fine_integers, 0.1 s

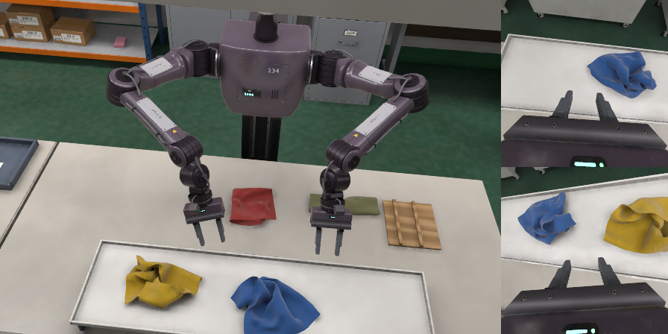R 603 -103 974, 41 28 -87, 17 -96 -23, 52. L 625 234 1003, 57 1 -82, 1 -100 0, 45. Base. Camera 1406 46 2130, -69 -4 -72, -9 100 3
60328,-10319,97351,-28030,-1664,-6387,5165,62461,23388,100259,-29910,-164,-9437,4450,0,0,0

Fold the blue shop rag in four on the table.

64678,-9269,97334,-28274,-2354,-7495,5365,62459,23404,100274,-29920,-167,-9445,4450,-1,-4,0
